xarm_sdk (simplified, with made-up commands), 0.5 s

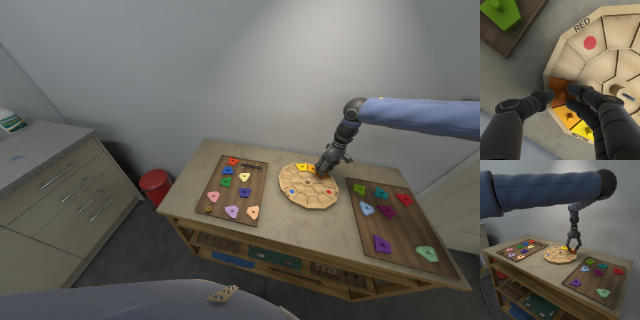R 832 -202 54, 0 -1 -100, -69 73 -1, 21, tips 0 -22 177, 15 22 178, -15 22 178. Base. Camera 135 23 707, 66 25 -70, 35 -94 -1
arm.set_servo_cartesian([832.2, -201.6, 54.3, -179.7, -0.1, -136.6])
arm.set_gripper_position(117)
arm.move_thumb(0.0, -21.6, 177.0)
arm.move_index(15.2, 21.8, 178.2)
arm.move_middle(-15.2, 22.0, 178.2)
base.move(0.0, 0.0, 0.0)

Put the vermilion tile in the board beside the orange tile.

arm.set_servo_cartesian([825.2, -146.3, 83.7, -179.7, 0.0, -137.1])
arm.set_gripper_position(96)
arm.move_thumb(0.0, -20.9, 176.9)
arm.move_index(15.2, 18.9, 178.4)
arm.move_middle(-15.2, 19.0, 178.4)
